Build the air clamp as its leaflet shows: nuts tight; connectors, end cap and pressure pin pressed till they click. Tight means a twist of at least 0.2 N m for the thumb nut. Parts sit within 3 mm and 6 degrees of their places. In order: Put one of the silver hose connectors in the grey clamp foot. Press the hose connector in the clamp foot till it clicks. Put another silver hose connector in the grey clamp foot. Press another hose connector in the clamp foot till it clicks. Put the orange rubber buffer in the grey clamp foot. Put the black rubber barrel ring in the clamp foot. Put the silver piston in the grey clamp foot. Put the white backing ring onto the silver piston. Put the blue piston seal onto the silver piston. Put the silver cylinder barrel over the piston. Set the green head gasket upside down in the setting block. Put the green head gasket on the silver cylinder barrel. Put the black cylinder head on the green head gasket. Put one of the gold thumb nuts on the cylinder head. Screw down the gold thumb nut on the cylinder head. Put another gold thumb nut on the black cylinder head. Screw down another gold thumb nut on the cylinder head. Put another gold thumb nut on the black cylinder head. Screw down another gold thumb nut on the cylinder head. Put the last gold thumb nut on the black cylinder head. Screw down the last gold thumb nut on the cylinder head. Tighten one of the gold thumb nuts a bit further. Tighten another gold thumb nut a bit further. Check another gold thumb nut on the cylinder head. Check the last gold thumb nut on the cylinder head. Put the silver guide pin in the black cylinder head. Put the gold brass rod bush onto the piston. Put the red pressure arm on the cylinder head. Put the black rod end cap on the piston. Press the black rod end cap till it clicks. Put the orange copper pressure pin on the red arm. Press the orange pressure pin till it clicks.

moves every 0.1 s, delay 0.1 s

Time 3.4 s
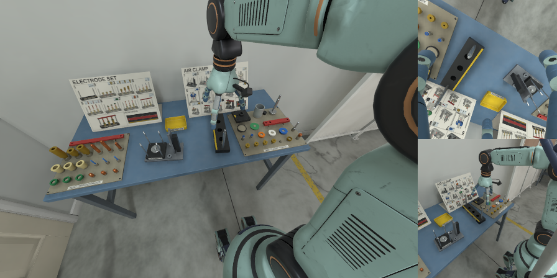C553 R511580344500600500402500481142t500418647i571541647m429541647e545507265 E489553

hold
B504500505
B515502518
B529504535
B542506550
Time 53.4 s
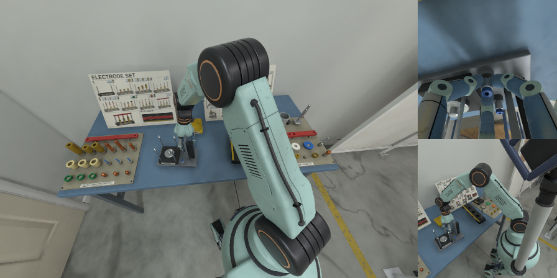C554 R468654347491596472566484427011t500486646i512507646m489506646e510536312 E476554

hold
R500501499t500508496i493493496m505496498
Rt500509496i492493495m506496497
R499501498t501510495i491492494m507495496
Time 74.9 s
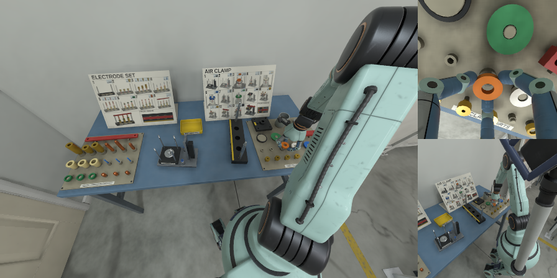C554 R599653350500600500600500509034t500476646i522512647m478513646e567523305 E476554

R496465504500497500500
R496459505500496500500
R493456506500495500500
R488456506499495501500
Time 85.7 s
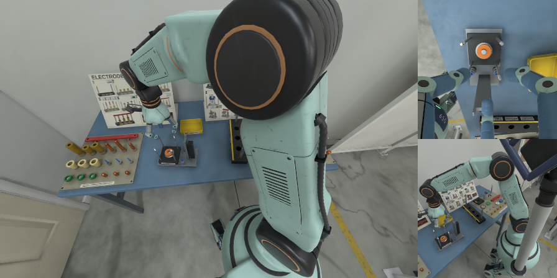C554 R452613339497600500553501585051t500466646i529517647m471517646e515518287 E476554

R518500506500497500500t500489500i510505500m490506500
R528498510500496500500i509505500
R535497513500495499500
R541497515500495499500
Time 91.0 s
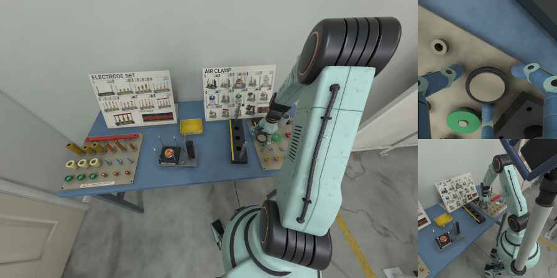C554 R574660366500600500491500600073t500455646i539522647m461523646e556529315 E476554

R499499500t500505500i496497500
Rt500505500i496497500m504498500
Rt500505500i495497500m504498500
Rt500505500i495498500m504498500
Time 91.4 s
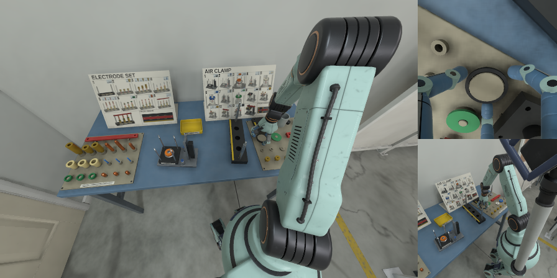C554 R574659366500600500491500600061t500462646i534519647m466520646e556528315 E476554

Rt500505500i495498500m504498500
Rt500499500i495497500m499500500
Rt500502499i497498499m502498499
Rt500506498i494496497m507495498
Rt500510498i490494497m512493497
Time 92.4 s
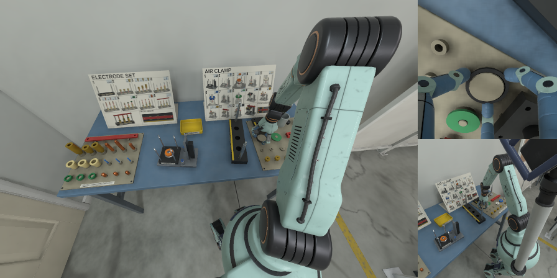C554 R574659366500600500491500600054t500466646i529517646m468519646e556528314 E476554

R500498500
R500497500
R501495501
R501495501
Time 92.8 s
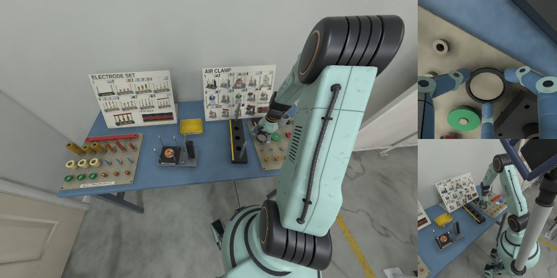C554 R574658366500600500491500600054t500466646i529517646m468519646e556528314 E476554

R500493501
R500492500
R500492500
R500493500
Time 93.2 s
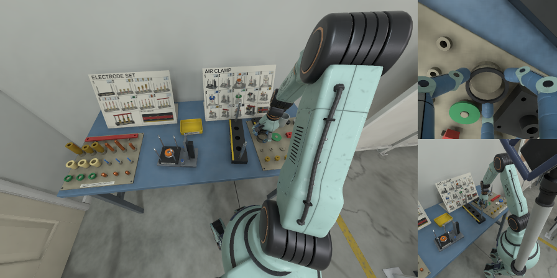C554 R574655366500600500491500600054t500466646i529517646m468519646e555526312 E476554

R500494501
R500495501
R500497500
hold
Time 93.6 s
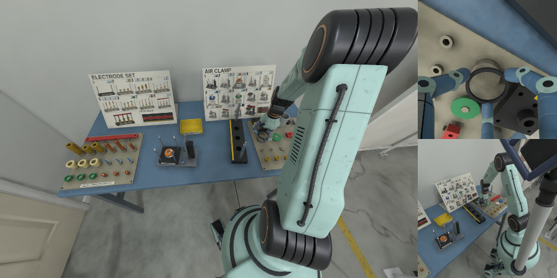C554 R574652366500600500491500600054t500466646i529517646m468519646e555525311 E476554

hold
hold
R500494500m511492497
R499487500500501500500
R498481500500502500500
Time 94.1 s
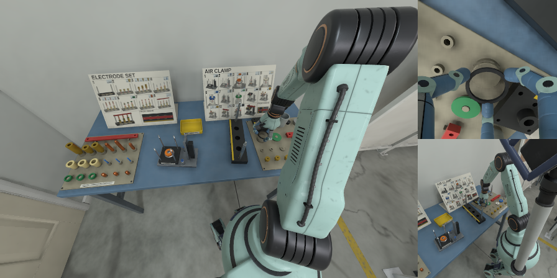C554 R574651366500600500491500600054t500466646i529517646m468519646e555525310 E476554

R497475500
R496468500500502500500
R496463500500503500500
R494460499500503500500
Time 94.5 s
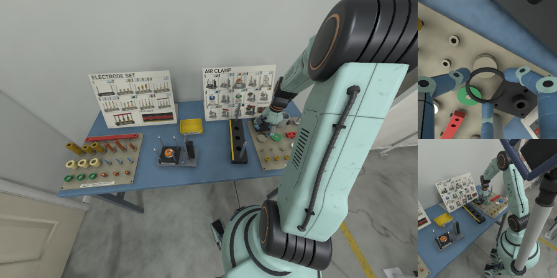C554 R573641366500600500494500600054t500466647i529517646m468518646e553520304 E476554

R490461498499503500500
R479466497499505500500
R467473496500506500500
R458479494500506500500
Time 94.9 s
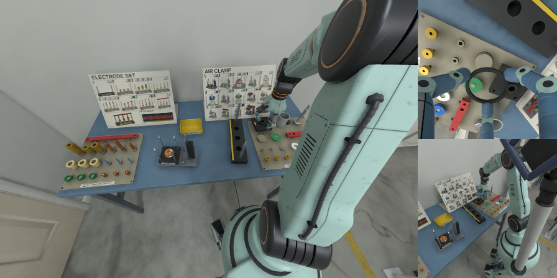C554 R565623365500600500501500600054t500466647i529517646m468518646e547513292 E476554

R454483493500506500500
R453486493499507501500
R453488492499507501500
R452490491500507501500
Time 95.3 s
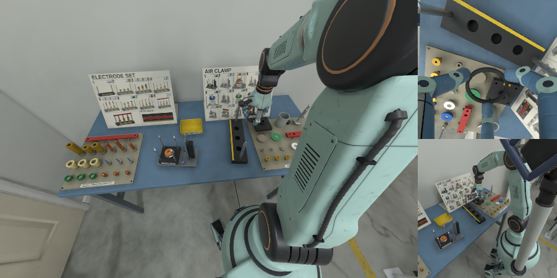C554 R548616362501600500510500600054t500466647i529517646m468518646e543511286 E476554

R451492490500507501500
R451494491500507501500
R452496491500507501500
R450498491500507501500
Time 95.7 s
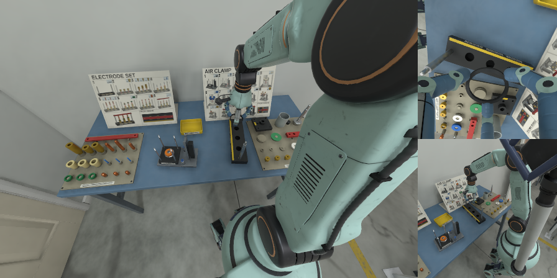C554 R527612358501600500520500598054t500466647i529517646m468518646e539510282 E476554

R449500490500507501500
R449501491499507501500
R449500491499507501500
R451499491500507501500
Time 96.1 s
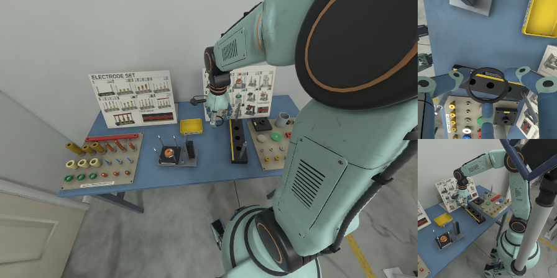C554 R505612354501600500531500595054t500466647i529517646m468518646e535510282 E476554

R453499491500506501500
R453499490500507501500
R453500490500507501500
R454501489500506502500i491496497m511491496
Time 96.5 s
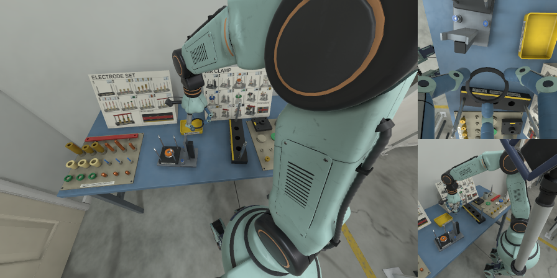C554 R484611349501600500541500591054t500466647i529517646m468518646e528512284 E476554

R455504487500505502500
R458505486500504502500
R462504487500504502500i491495498m510492497
R467503489500504503500
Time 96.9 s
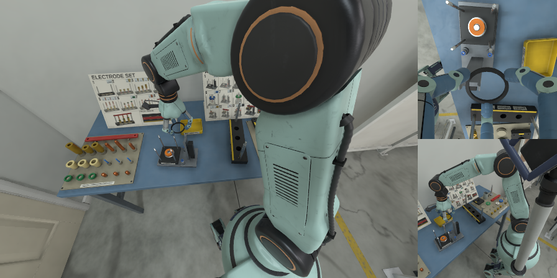C554 R464612343499600500548500588054t500466647i529517646m468518646e520515287 E476554

R472504490500503503500
R479509492
R486514493500501501500
R493517496
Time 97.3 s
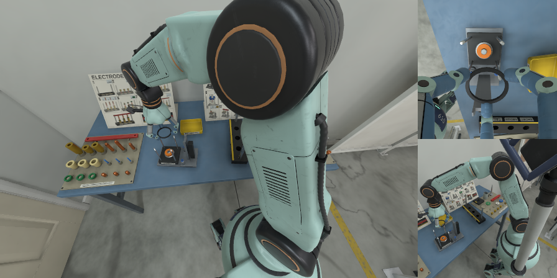C554 R451615339497600500552501585054t500466647i529517647m468518646e515518288 E476554

R497518498
R499517499i492495497m511493497
R499514499
R500509500
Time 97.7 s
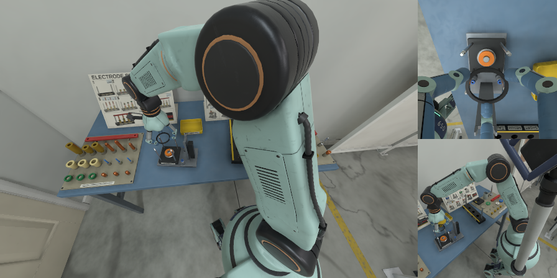C554 R449622338497600500553502585054t500466647i529517646m468518646e512520289 E476554

R500506500
hold
hold
hold
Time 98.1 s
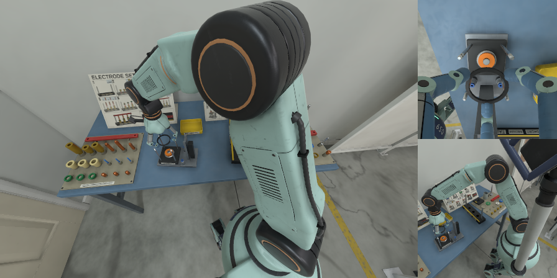C554 R449625338496600500553502585054t500466647i529517646m468518646e511521290 E476554

R500503499
R499505499
R499508499
R500510500
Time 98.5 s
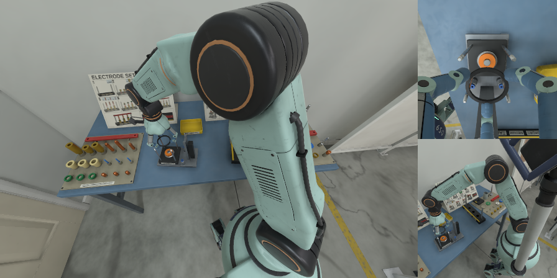C554 R449627337496600500553502585054t500466647i529517646m468518646e511521290 E476554

R500512500
R499513500
R500515500
R501515499
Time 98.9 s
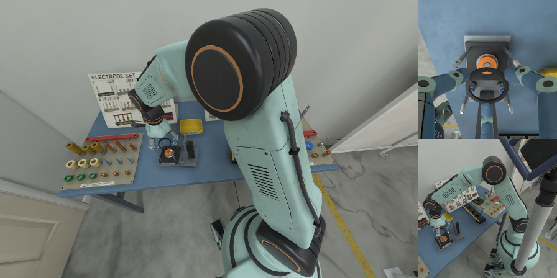C554 R449632337496600500553502585054t500466647i529517646m468518646e509522291 E476554

R501515500
R500515500
R500515500
R500516499
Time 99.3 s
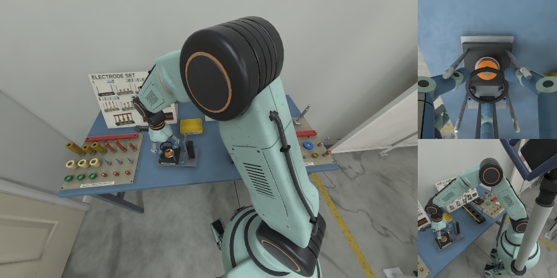C554 R449639337496600500553502585054t500466647i529517646m468518646e507524293 E476554

R500515499
R501514500
R500512501
R500511500
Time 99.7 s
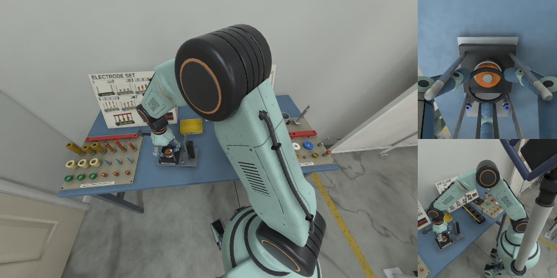C554 R449645337496600500553502585054t500466647i529517646m468518646e504527295 E476554

R499510500
R499508500
R500506500
R500506500t499510497i492494498m512493497
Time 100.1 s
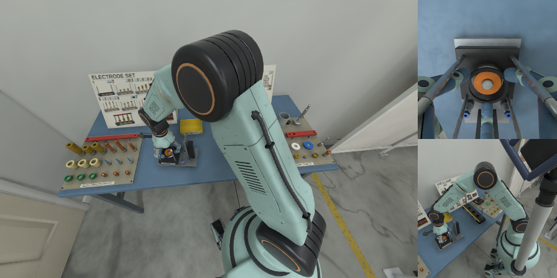C554 R449649337496600500553502585054t500466647i529517646m468518646e503529297 E476554

R500505500
R500503500
hold
hold
